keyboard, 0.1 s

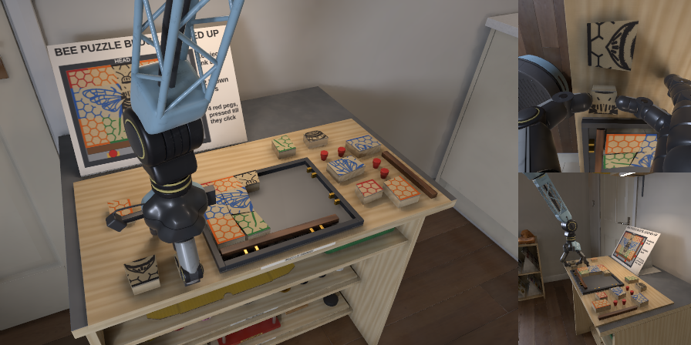R -129 558 459, -2 100 3, -40 -3 92, 32, tips 0 -30 159, 30 95 176, 0 26 160, -30 95 176. Camera 591, 1 62 79, 100 -1 0

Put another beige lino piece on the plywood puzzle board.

> thumb 0 -1 -1 middle 0 2 0
